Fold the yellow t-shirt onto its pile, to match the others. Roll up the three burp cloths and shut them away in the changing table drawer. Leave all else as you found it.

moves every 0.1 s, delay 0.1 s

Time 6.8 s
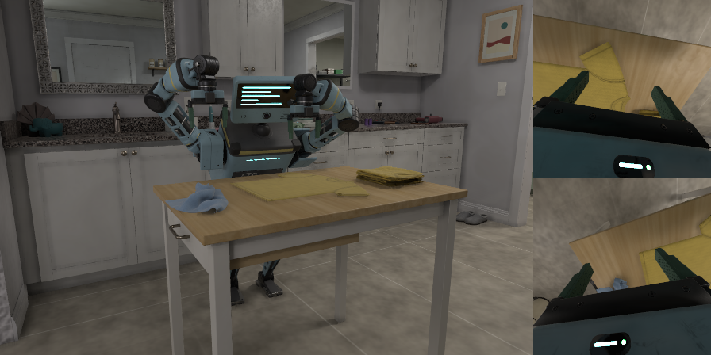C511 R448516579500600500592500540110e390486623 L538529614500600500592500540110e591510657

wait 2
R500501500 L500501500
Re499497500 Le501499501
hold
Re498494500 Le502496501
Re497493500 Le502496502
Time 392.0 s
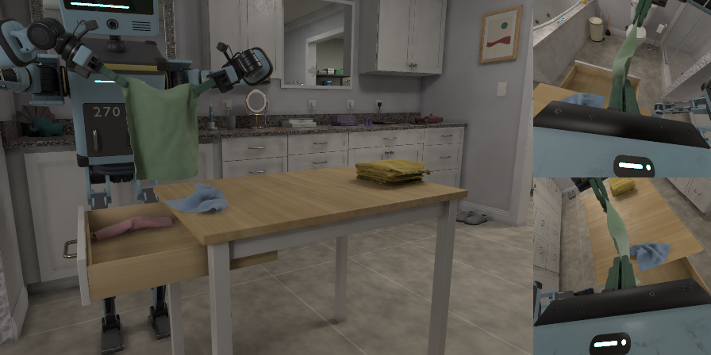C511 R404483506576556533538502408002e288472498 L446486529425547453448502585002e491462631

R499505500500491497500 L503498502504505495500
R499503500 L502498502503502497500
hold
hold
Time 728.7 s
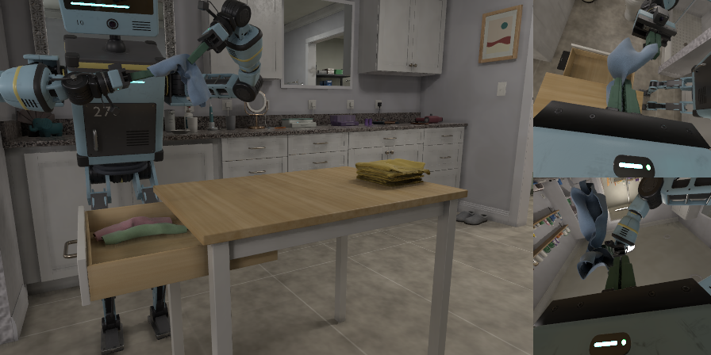C511 R416470531590484540460504591002e291479498 L444466527436569467453499588004e483478603

R494493501492503511500 L500504500498500504500
R494492501492503510500 L500504500498500504500
R494492501492503510500 L501505499498499504500
R495492500493503511500 L501504499498499504500
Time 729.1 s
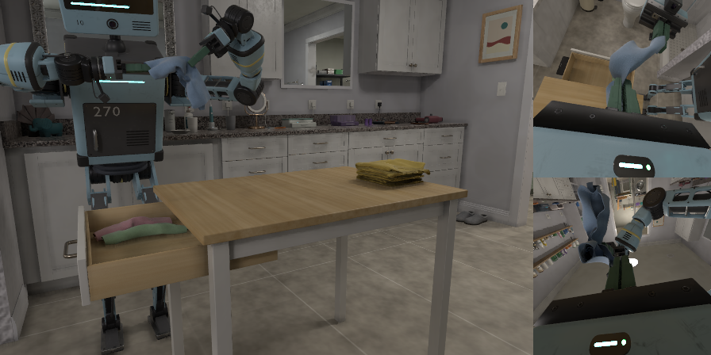C511 R414467531593500537463509592002e287460499 L444467527432565465453499588004e484482605

R495492500493503511500 L501504500499500503500
R495491499492503511500 L500504500498500503500
R496492498492503510500 L500504500498500504500
R497492498491502509500 L500505500498500504500
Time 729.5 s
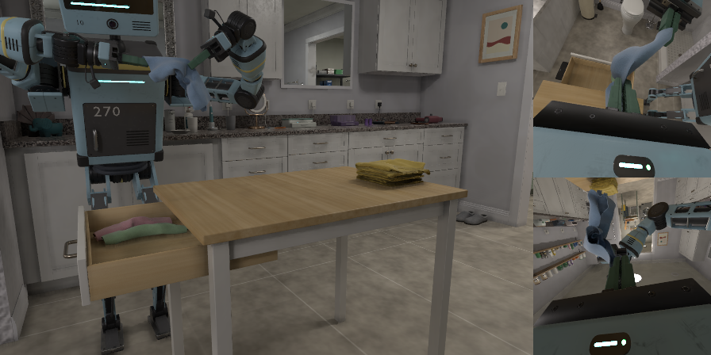C511 R412463530593521531466514593002e286437506 L444469527428559463453499588004e484485607

R498492498491500508500 L499506499498499504500
R498490498490500508500 L497506498498499504500
R498490497490500508500e506460529 L497506498498500504500
R498491497491500507500e504473521 L496505499498500504500
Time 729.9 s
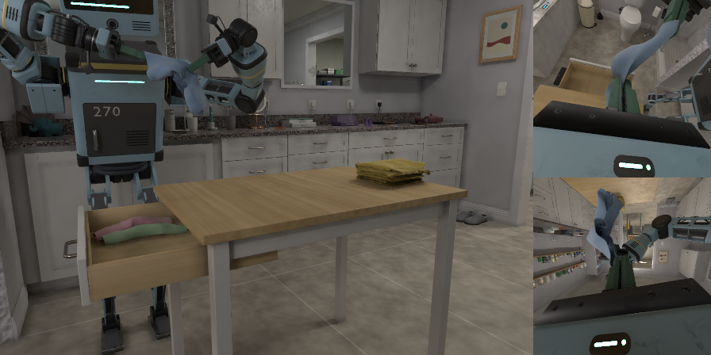C511 R411460529590535527464523591002e288418518 L443471526425554461453499588004e484489608

R498493497493499506500e501488510 L496505499498500504500
R498493497493499506500e498497503 L496505498499500503500
R499493497493500506500e498501500 L496506498499499503500
R499492496493500506500e499500500 L496505498498499503500
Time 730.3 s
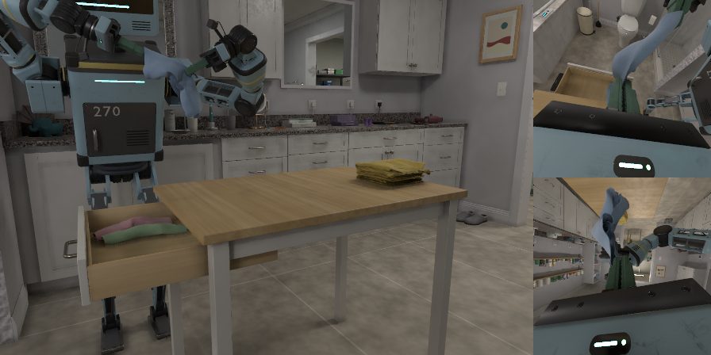C511 R411457528586546523461529587002e288415521 L440473525423549459453498588004e483493610

R499492496492500506500e500499501 L496505499498500503500
R499493496491500507500e502498501 L495506499498500504500
R499494495490501507500e504497502 L496506498498500504500
R500495495490500508500e505497502 L497505498499500503522
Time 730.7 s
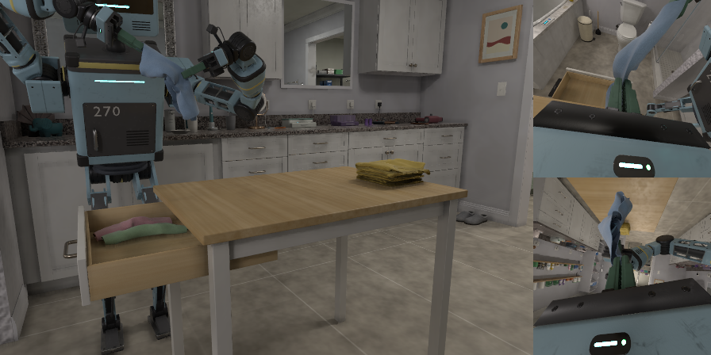C511 R411454526581557515458537583002e290414521 L438475525420543458453499588004e483497611

R500496496490498507500e506500500 L498505499499500502500
R500498496490496505500e505504496 L499504500499500502521
R500499496489494504500e506506493 L501501501499500502500
R501499496489493504500e507506493 L504499502499500502500
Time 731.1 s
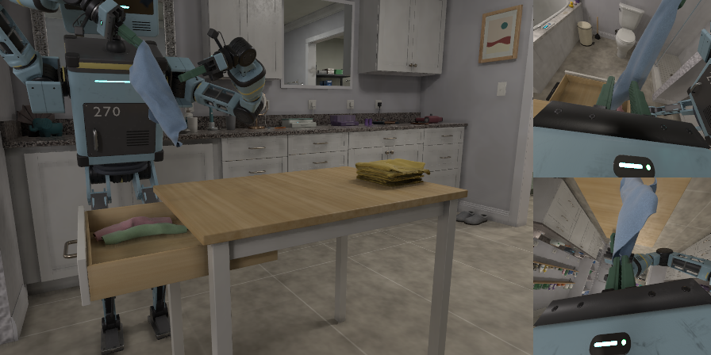C511 R411453524575565510451546574002e292415520 L438477525419540457453499588027e482499612

R501500496489493504500e508506493 L508498504499500503500
R501500497489493504500e508507494 L512498507498500503500
R501499497489493504500e508507494 L515497508498500503500
R502500497490494504500e508508493 L515498508499500503503
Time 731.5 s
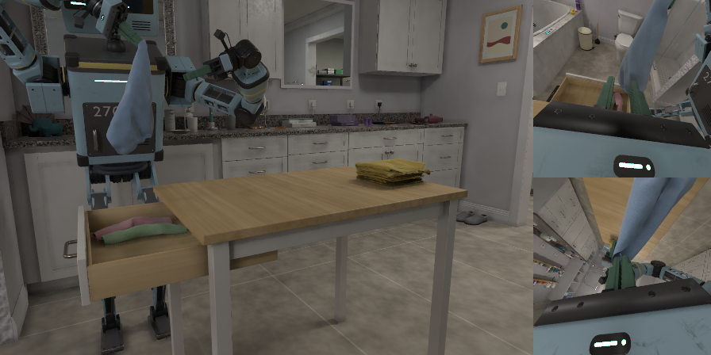C511 R411453522569572505439554558002e296418517 L444475528417534456453499588027e483500615

R501499497492495503500e507506495 L513497507499500503500
R500501497493496502500e505504496 L511498505499500502500
R500500498495497501500 L506499503
L502499502
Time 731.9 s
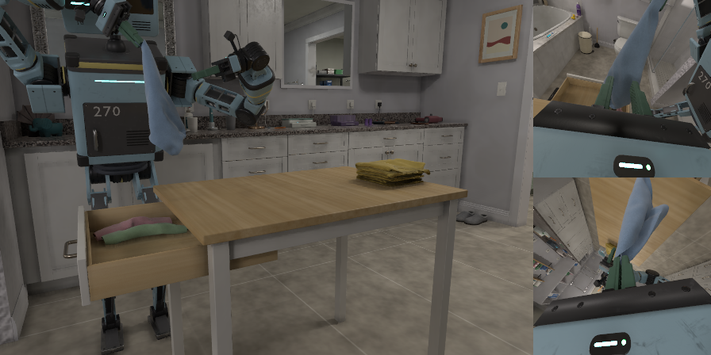C511 R411453521567574502435557550002e298420515 L448475530416532456453499588030e484500618

hold
L500500500
hold
hold
